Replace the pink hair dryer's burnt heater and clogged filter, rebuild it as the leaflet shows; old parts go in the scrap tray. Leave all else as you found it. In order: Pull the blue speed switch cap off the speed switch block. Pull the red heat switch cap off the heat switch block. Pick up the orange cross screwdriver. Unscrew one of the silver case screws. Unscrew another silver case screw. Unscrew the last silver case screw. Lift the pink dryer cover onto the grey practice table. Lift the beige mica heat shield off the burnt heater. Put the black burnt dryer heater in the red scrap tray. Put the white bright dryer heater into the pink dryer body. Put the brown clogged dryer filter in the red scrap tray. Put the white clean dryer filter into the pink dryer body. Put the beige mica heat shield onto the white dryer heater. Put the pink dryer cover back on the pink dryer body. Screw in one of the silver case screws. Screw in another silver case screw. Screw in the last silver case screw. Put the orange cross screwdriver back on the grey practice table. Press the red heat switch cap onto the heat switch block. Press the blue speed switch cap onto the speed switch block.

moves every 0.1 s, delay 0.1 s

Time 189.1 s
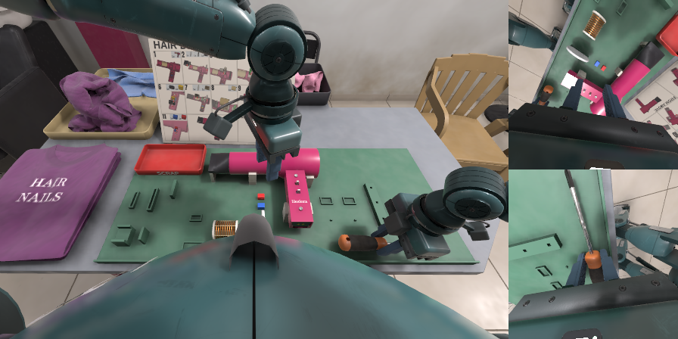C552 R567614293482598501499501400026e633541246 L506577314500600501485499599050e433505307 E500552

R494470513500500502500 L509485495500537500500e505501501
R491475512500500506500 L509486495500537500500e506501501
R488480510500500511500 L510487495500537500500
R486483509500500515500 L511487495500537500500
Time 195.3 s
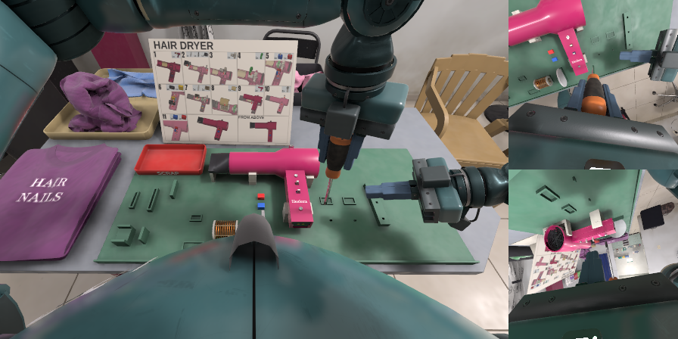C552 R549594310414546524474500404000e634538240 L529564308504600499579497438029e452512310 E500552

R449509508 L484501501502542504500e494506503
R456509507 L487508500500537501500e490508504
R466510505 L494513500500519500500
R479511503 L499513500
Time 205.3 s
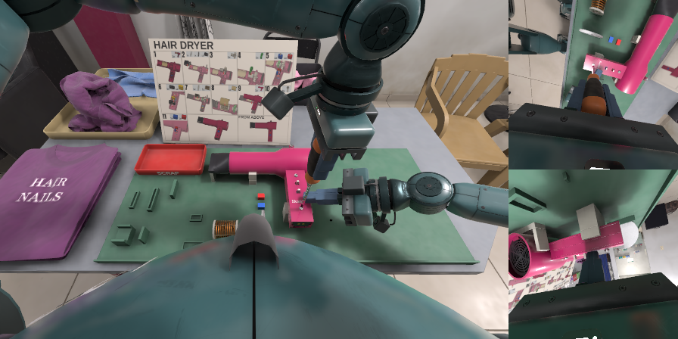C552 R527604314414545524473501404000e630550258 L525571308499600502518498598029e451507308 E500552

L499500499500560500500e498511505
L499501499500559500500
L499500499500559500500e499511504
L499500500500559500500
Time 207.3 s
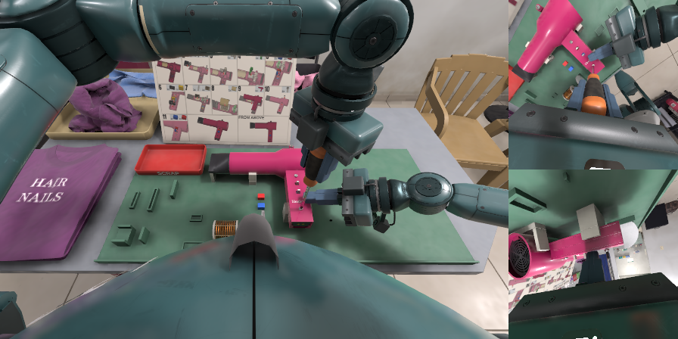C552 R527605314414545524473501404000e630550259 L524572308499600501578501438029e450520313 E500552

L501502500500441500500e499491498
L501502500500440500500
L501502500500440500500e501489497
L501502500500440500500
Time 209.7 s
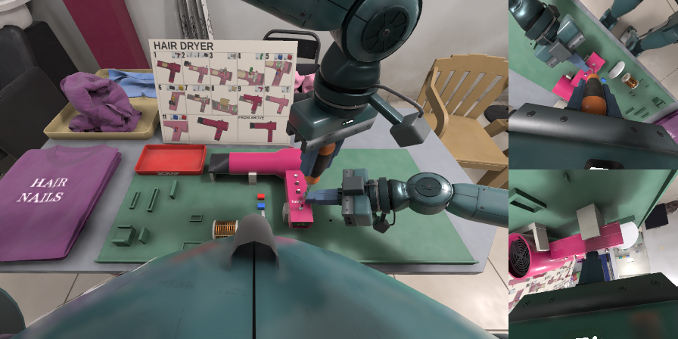C552 R527604314414545524473501404000e630550259 L524571308500600502401500487029e454493301 E500552

L501500500500559501500e496517511
L501500500500559501500
L501500500500559501500e497516510
L500500500500559501500
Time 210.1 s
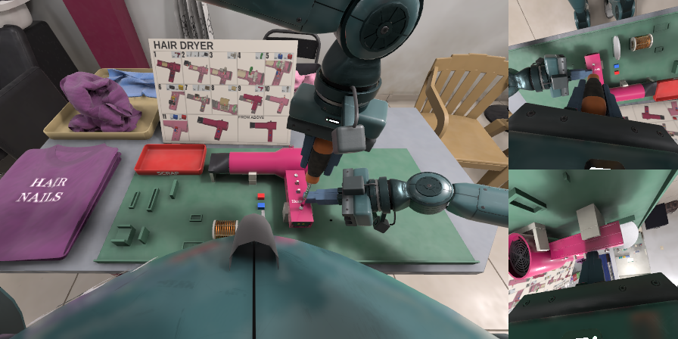C552 R527604314414545524474501404000e630550258 L525571308500600502420499560029e452501305 E500552

L500500499500559500500e498514507
L501500499500559500500
L500500499500560500500e499513506
L500500499500559501500
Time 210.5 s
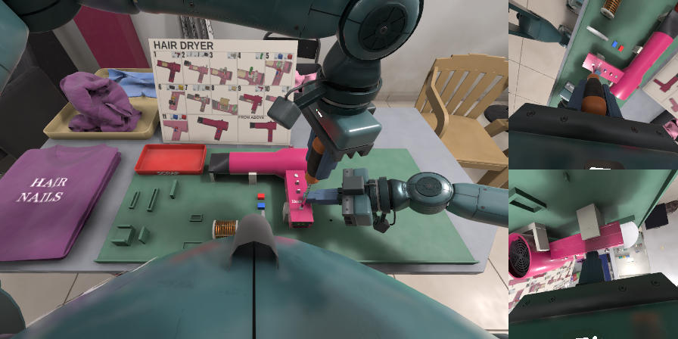C552 R527604314414545524474501404000e630550259 L525571308500600501496499600029e451507308 E500552

L500500499501559500500
L500501499501559500500e499512504
L499500500500559501500
L499499500500560501500e499509503
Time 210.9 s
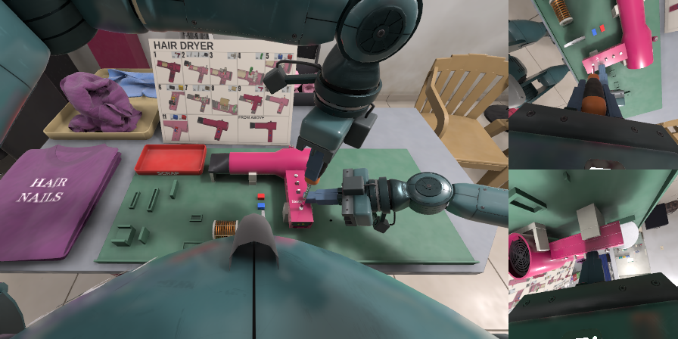C552 R527604314414545524473501404000e630550259 L525570307499600502575499567029e450513311 E500552

L499500500500560500500
L499500500500559500500
L499501500500559500500e500510503
L500500501500559500500
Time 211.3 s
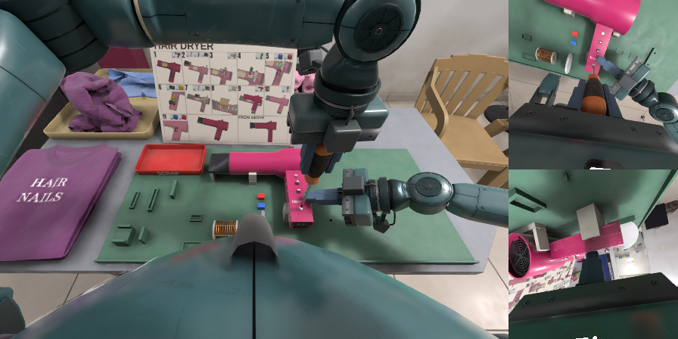C552 R527605314414545524474501404000e630550259 L524571307500600501599501484029e450518312 E500552

L500500501501559500500e499508502
L499500501501559500500
L499500501500555501500
L500500501500535501500e502502500
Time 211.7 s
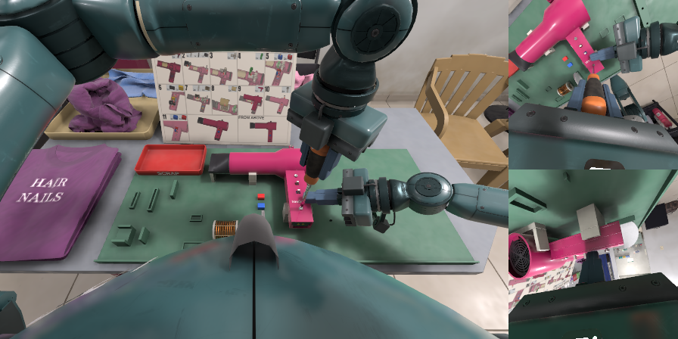C552 R527605314414545524474501404000e630550259 L524571308499600502553502415029e450522313 E500552

L501500500500513500500
hold
hold
L499504500
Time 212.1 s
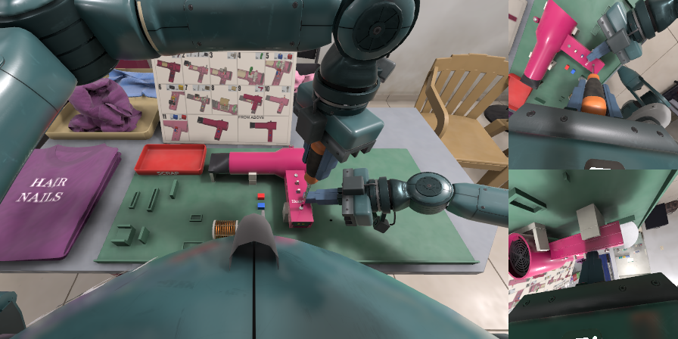C552 R527604314414545524473501404000e630550259 L524571308500600502542502409029e450521313 E500552

L500507499500496500500
L500506499500476500500
L501503499500454500500
L501502500499443500500e502491498
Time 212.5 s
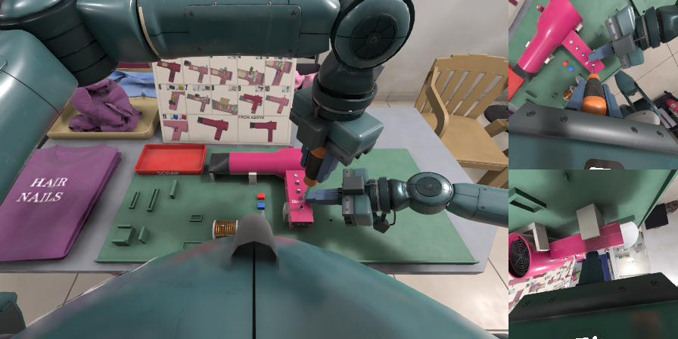C552 R527604314414545524473501404000e630550259 L524572307500600502571502429029e450521313 E500552

L502502500499440500500
L502502500500440500500
L502502500500440499500
L501502501500440499500e501489497
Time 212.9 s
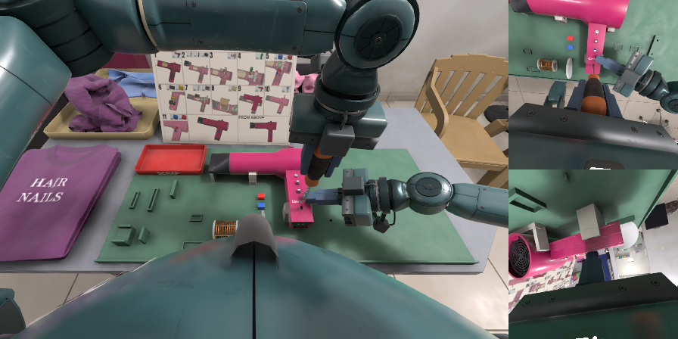C552 R527604314414545524473501404000e630550259 L524572307499600502600501510029e450518312 E500552

L501502501500440499500
L502502501500440499500
L502502502500440499500e501490497
L501502502499440499500
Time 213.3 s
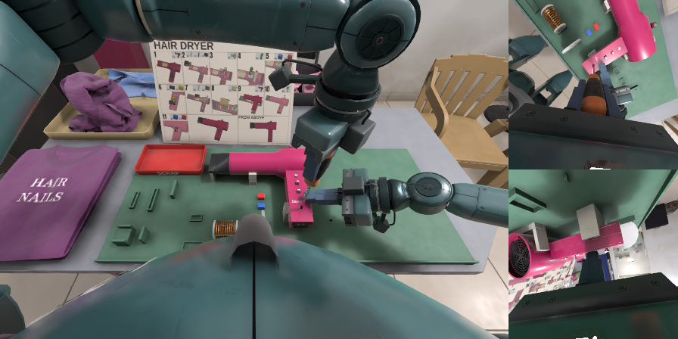C552 R527605314414545524474501404000e630550259 L525572307499600502556499583029e451513311 E500552

L501502502500440499500e500488496
L501502502500440499500
L500502502500440499500e501486494
L500502502500440499500
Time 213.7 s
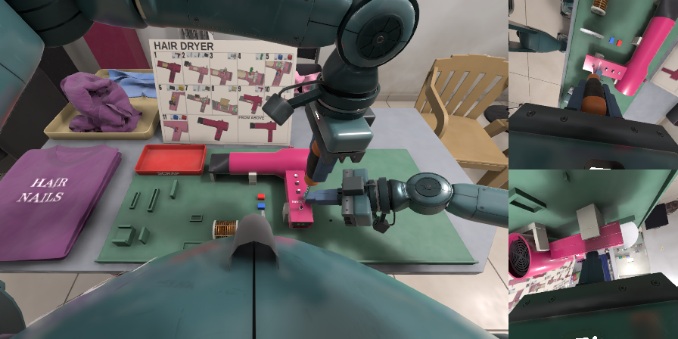C552 R527604314414545524473501404000e630550259 L525572308500600501461499592029e451507309 E500552

L500502502500440500500e502485493
L500502502500440500500
L499502501501440500500
L499502501501440499500e503483491
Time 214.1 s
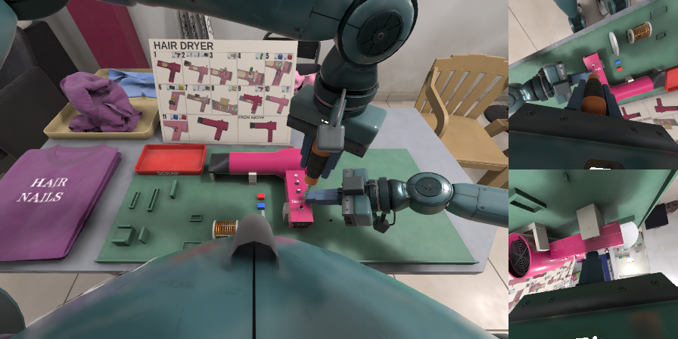C552 R527604314414545524473501404000e630550259 L524572308499600501408499538029e452502306 E500552

L499502501500440499500
L499502501500440500500e505482488
L499502500501444500500
L499498500501464500500
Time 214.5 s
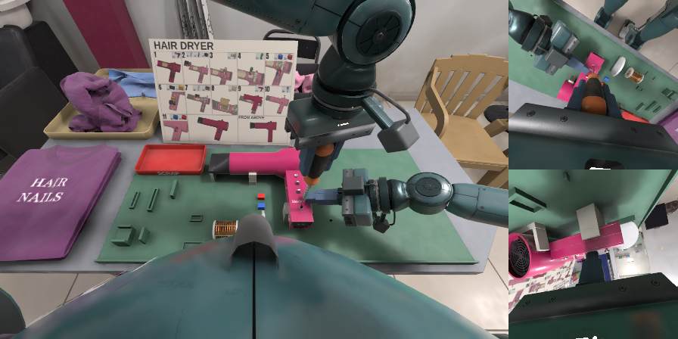C552 R527604314414545524473501404000e630550259 L524572308500600501414500449029e453494301 E500552

L500495501501491500500
L501495502500522500500e498503503
L501498501500546500500e496512509
L501500501500557501500
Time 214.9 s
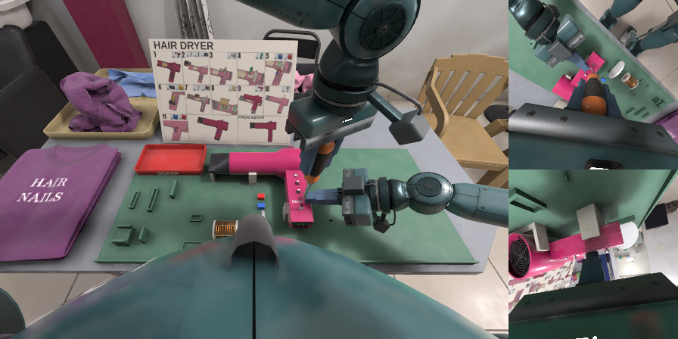C552 R527604314414545524473501404000e629550259 L524570308500600502403500477029e453495302 E500552

L501500500500559501500e497518511
L501500500500559500500
L501500500500559500500e498514508
L501501500500559501500
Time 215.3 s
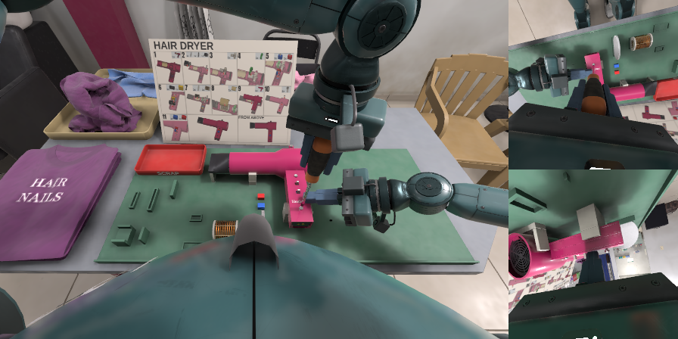C552 R527605314414545524474501404000e630550259 L525571308500600501427499569029e451503306 E500552

L502500499501559501500
L501500499500559500500e499513505
L500500499500559500500
L500500499500559500500
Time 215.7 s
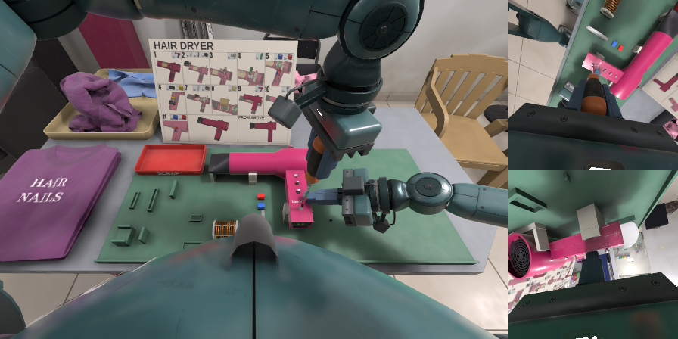C552 R527604314414545524473501404000e630550259 L525570308500600501507499600029e451509309 E500552

L500500499501559501500e500511504
L500500499501559501500
L500500498500560500500e501509503
L499501499500560500500
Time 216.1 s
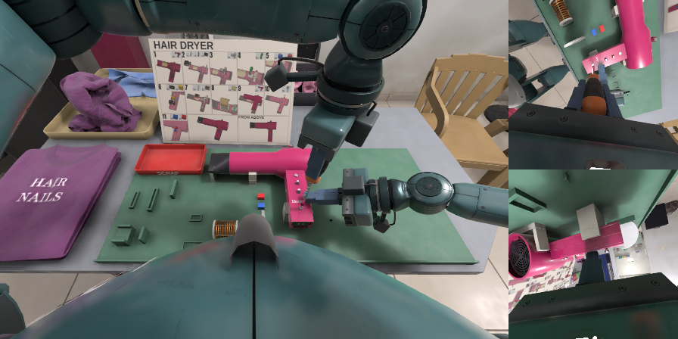C552 R527604314414545524473501404000e630550259 L525570307500600502582499558029e450514311 E500552

L499500500500559500500
L499500500500559501500e500510503
L499500500500559501500
L499500500500559500500e498508502
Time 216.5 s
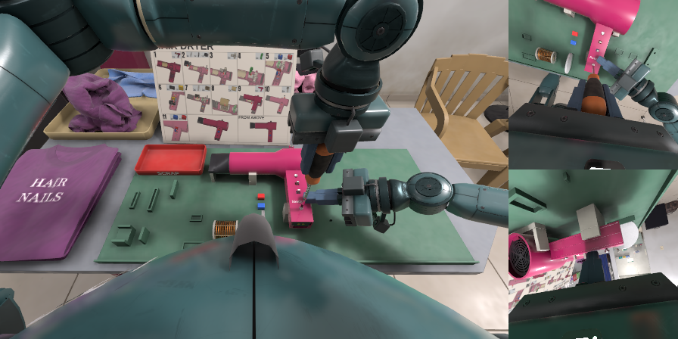C552 R527605314414545524474501404000e629550259 L524571307499600502599501484029e450519312 E500552

L499500500500559500500
L499500501500559500500e500506501
L499500501500556500500
L499500501500535500500
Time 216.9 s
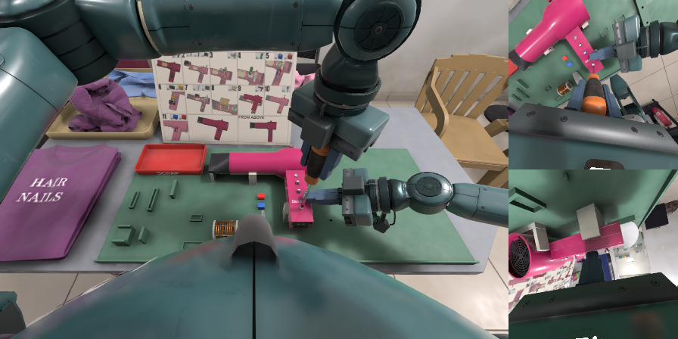C552 R527604314414545524473501404000e630550259 L524570307499600501546501411029e450522313 E500552

L500500501500513500500
hold
hold
L500504500
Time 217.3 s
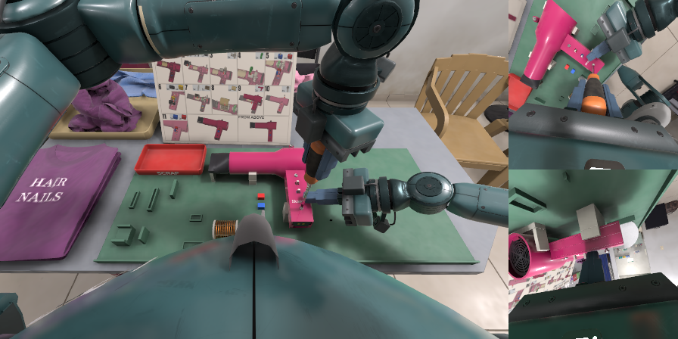C552 R527604314414545524473501404000e630550259 L524570308499600501542502409029e450522313 E500552

L500507500500496500500
L501505500500475500500
L501502500500453500500e500494499
L501502500500443500500
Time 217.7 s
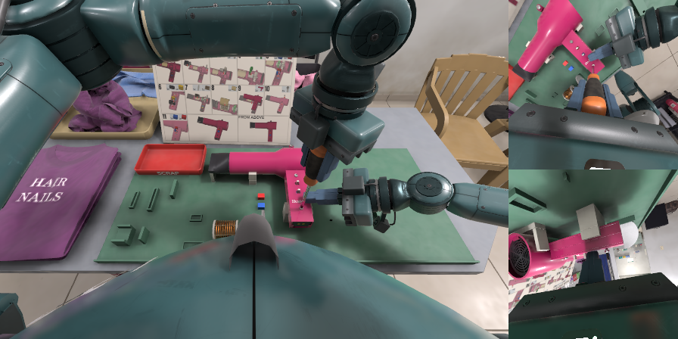C552 R527604314414545524474501404000e630550259 L524572307499600502571502429029e450522313 E500552

L501502500500441499500e501491498
L501502500500440499500
L501502501500440499500
L502502501500440500500e501491498
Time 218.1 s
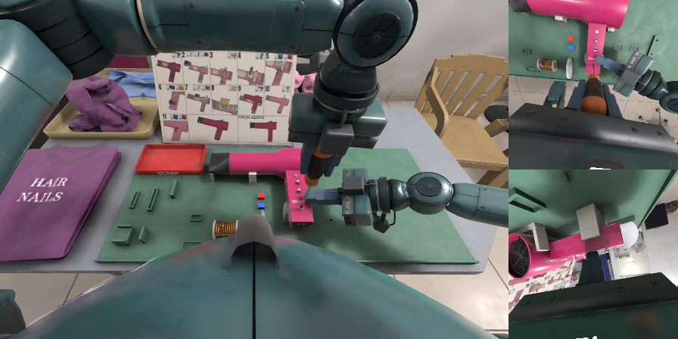C552 R527604314414545524473501404000e630550259 L524572307500600502600500510029e450519312 E500552

L502502501500440500500
L501502501500440500500e501489497
L501502502500440499500
L500502502500440499500e501488496
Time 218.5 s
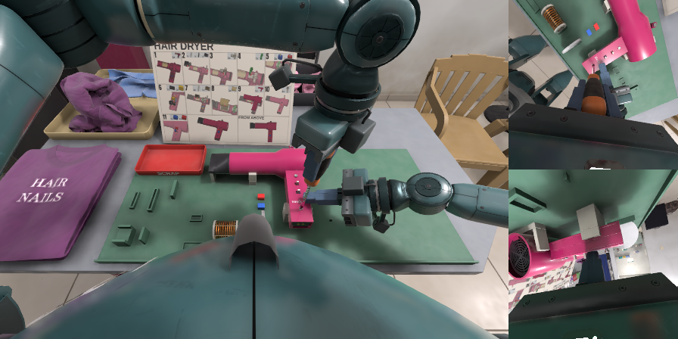C552 R527605314414545524474501404000e630550259 L525572308499600502556499583029e451514311 E500552

L500502502500440499500
L500502502500440500500
L500502502500440500500e502487495
L500502502500440500500
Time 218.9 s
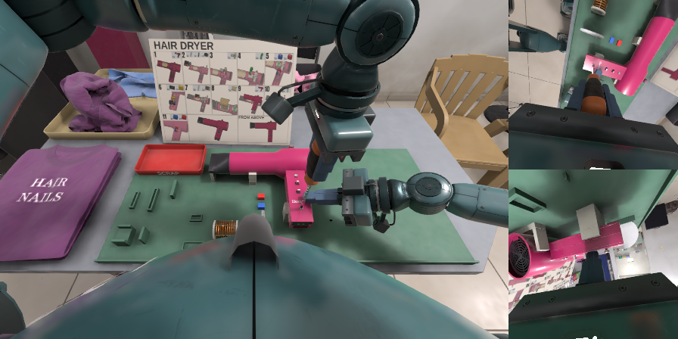C552 R527604314414545524474501404000e630550259 L525572308500600501471499596029e451509309 E500552

L500502501500440500500
L499502501500440500500e502485493
L499502501500440500500
L499502501500440500500
